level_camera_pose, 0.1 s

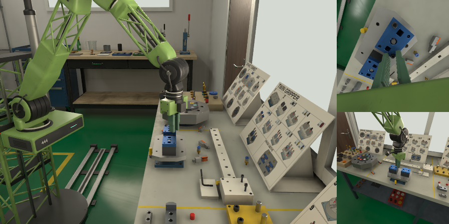R 23 426 918, 1 100 0, 65 0 76, 16. Camera 535, 0 35 94, 100 0 0
R506607480501600500565500576016

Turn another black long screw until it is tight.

R506607480501600500569500572000
